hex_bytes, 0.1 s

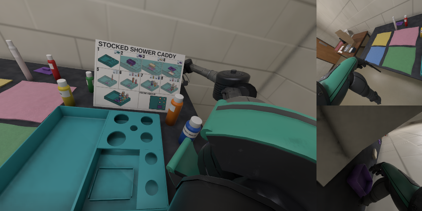R 81 365 726, -20 83 52, -97 -10 -22, 92, tips 15 -7 124, 21 100 126, 4 100 125, -12 101 122, -28 100 104. L -432 13 -121, 0 100 0, 81 0 -59, 96, tips 15 12 123, 21 -106 124, 4 -106 125, -13 -107 122, -28 -104 102. Base. Head -54 31. Camera 404, 11 62 78, 98 -18 0

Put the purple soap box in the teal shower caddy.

8227FC8378008008000BA800800800800800800800800800800800800800800800800800800800800800000800800800800800800800800800800800800800800800800800800800800
